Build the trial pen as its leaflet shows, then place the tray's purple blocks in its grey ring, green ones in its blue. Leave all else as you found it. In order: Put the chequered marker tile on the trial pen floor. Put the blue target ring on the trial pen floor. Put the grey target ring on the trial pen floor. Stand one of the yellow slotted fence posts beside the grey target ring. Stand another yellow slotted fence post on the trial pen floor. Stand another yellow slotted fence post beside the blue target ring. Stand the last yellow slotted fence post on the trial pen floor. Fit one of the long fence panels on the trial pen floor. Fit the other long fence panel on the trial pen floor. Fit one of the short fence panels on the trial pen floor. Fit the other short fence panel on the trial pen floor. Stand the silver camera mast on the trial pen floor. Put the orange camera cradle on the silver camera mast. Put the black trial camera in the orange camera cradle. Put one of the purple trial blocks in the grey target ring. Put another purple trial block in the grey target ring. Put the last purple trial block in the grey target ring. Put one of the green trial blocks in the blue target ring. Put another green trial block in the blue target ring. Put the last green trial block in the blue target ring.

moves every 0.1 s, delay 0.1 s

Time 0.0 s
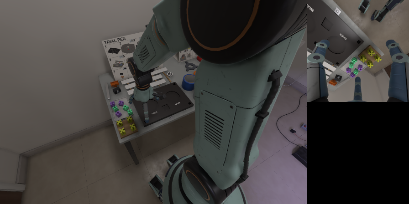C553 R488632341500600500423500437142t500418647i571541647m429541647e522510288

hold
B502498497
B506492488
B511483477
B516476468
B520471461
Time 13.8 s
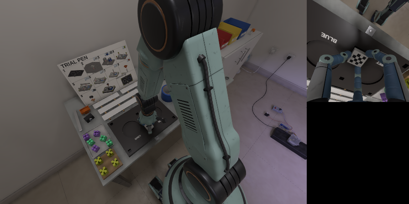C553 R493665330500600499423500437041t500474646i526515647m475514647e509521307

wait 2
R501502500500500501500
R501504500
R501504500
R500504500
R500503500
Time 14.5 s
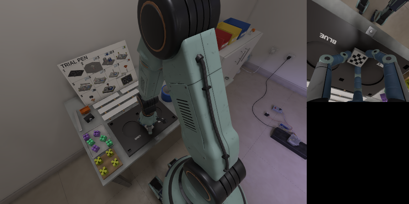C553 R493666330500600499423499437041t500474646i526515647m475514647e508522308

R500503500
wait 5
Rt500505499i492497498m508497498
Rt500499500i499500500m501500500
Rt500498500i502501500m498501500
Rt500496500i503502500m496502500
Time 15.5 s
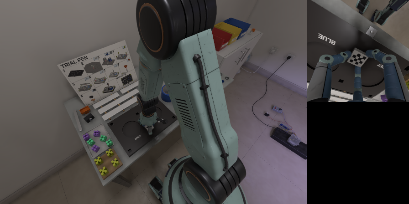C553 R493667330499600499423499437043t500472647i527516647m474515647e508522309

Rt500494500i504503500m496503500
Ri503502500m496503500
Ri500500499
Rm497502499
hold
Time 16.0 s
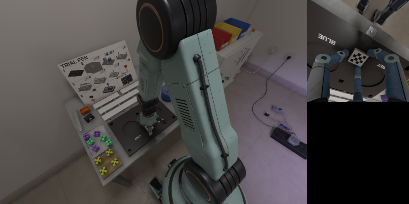C553 R493668330499600499423499437053t500466647i530517646m469518647e508523309

Rm500500499
Rm501499500
Rm502499501
hold
R500496500
R500488500
R503480506t500488500i510506501m490506500
R508476516t500476500i521512501m480512500
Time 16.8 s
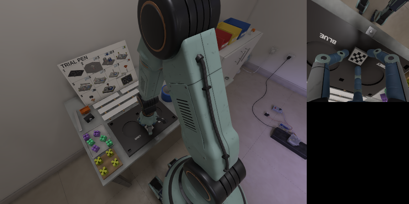C553 R493664330499600499423499437052t500466647i530517646m470517647e511519305

R515477528t500467500i529516500m471516500
R521483539
R524487547t500487499m487507499
R524489548
R525488548501500499500
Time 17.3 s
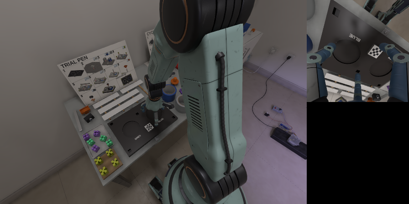C553 R503654349499600499423498437120t500432647i559534647m441534647e519518308

R525488547
R525488548
R525489547
R525489547
R524489546
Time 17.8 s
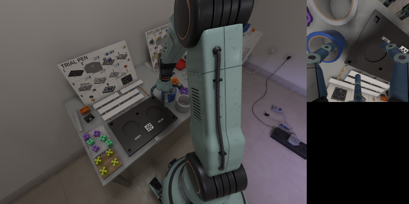C553 R516647375499600499423499437121t500431647i560534647m440534647e525523318

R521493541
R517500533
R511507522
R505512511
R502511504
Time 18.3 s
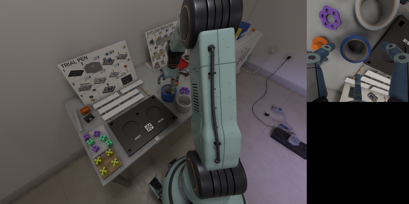C553 R525647393499600499423499437121t500431647i560534647m440534647e528530327

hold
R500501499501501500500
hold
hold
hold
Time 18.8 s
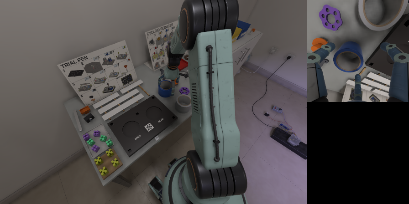C553 R525649393500600500422500437121t500431647i560534647m440534647e528531328

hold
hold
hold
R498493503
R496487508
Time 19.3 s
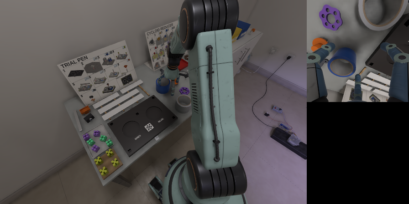C553 R525649393500600500422500437121t500431647i560534647m440534647e528530328

R491490520
R485497531
R482503536
R483505535
R488508524
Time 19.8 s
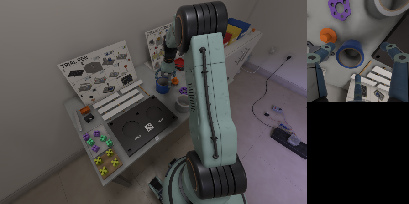C553 R519646405500600500422500437121t500431647i560534647m440534647e526537333

R494510513
R497507505
hold
R500500500
hold
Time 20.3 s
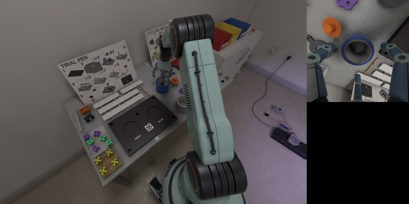C553 R515649413500600500422500437121t500431647i560534647m440534647e524543339

hold
hold
R500507499500499500500
R500514499
R500519500
R500521501
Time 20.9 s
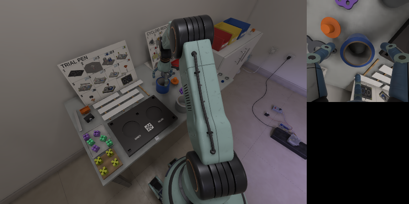C553 R516653413500600500423500437121t500431647i560534647m440534647e524546340

R500519500
R500514500
hold
R500502500
hold
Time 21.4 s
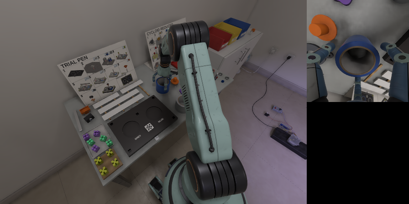C553 R516660413500600500423500437121t500431647i560534647m440534647e524549342

Rt500513500i490494500m510495500
hold
Rt500511500i490494500m510495500
Rt500505500i496498500m503498500
Rt500492500i499500500m500499500
Rt500498501i492496500m507495500
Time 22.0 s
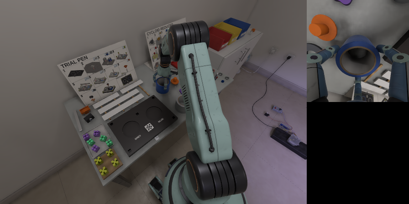C553 R516660413500600500423500437101t500442647i550529647m449530647e524549342

Rt500504501i485492500m514491500
Rt500512501i481489499m519489499
Rt500510500
hold
hold
Rm518492499
Ri482492498
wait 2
R500491499
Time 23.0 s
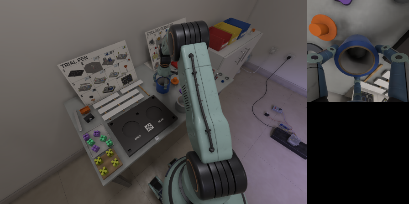C553 R516660413499600500423500437097t500441647i548526647m451526647e524549342

R499483497
R496477486
R493477473
R489482461
R486489452
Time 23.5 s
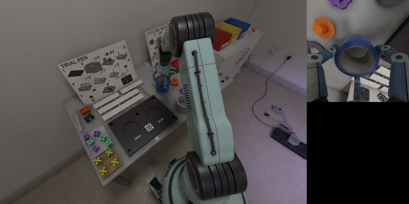C553 R514652407499600500423500436097t500441647i548526647m451526647e523540336

R484493448
R485494447
R485494447
R485494447
R485494449
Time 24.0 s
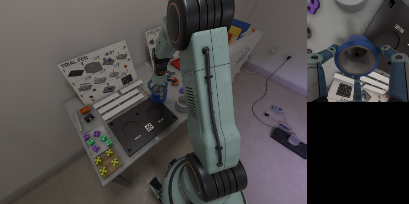C553 R506648376500600501423500437097t500441647i548526647m451526647e520522315

R486495452
R489503461
R492511472m518493498
R495515486
R498514496
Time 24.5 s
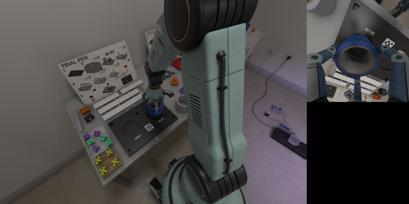C553 R500649356500600501423500437097t500441647i548526647m451526647e518518307

R500509499
hold
hold
hold
hold
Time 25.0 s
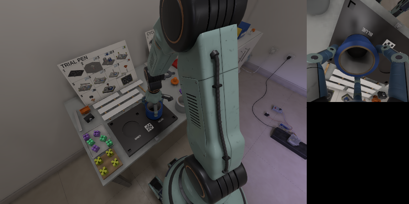C553 R500653355500600500423500437097t500441647i548526647m451527647e517519309

R500501500
R500503499
R500504499499500499500
R500503500
R500503500500500500500
R500503500
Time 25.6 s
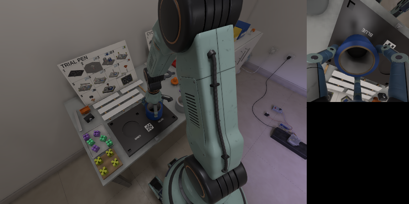C553 R500655354500600499423500437097t500441647i548526647m451527647e516520310

R500503500
R500503500
hold
Ri482493498
hold
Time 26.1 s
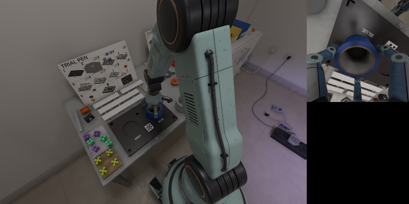C553 R500656354500600499423500437097t500441647i548526647m451527647e516521311

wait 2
R500501500t500505500i491496500m509497500
Rt500499500i500499500m501500500
R500500500t500498500i502501500m498501500
Rt500496500i503502500m497502500
Rt500494500i507505500m494504500
Rt500496500m495504500
Rt500499500i504503500m497503500
hold
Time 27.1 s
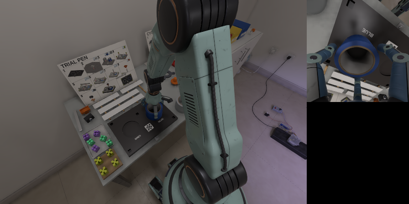C553 R500657354500600499423500437113t500435647i556531647m444531647e516521312

Rt500501499
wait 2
R500492500t500495500i504503500m496503500
R501484500
R503475501
R508471503500501500500t500499500
